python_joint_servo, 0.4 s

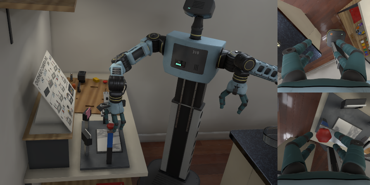R joints 70 21 -60 58 -118 98 -31, 600 -175 250, 0 0 -100, -48 -88 0, 52, tips 19 -34 131, 19 34 131, -19 34 131, -19 -34 131. L joints 82 79 -61 127 -78 108 -41, 361 301 400, 0 0 -100, 0 -100 0, 60, tips 19 38 131, 19 -38 131, -19 -37 131, -19 38 131. Torso joints 832. Base. Camera 1510 353 978, -81 -37 -46, -46 89 9
right.servo_j([1.219, 0.358, -1.048, 1.016, -2.060, 1.707, -0.537])
right.gripper.move(0.052)
right.move_thumb(0.019, -0.034, 0.131)
right.move_index(0.019, 0.034, 0.131)
right.move_middle(-0.019, 0.034, 0.131)
right.move_ring(-0.019, -0.034, 0.131)
left.servo_j([1.435, 1.378, -1.070, 2.211, -1.366, 1.877, -0.713])
left.gripper.move(0.060)
left.move_thumb(0.019, 0.038, 0.131)
left.move_index(0.019, -0.038, 0.131)
left.move_middle(-0.019, -0.037, 0.131)
left.move_ring(-0.019, 0.038, 0.131)
torso.move(0.832)
base.move(0.000, 0.000, 0.000)

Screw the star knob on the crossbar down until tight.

right.servo_j([1.223, 0.356, -1.048, 1.015, -2.059, 1.710, -0.535])
right.gripper.move(0.039)
right.move_thumb(0.019, -0.028, 0.131)
right.move_index(0.019, 0.027, 0.131)
right.move_middle(-0.019, 0.027, 0.131)
right.move_ring(-0.019, -0.027, 0.131)
left.move_thumb(0.019, 0.039, 0.131)
left.move_index(0.019, -0.037, 0.131)
left.move_middle(-0.019, -0.038, 0.131)
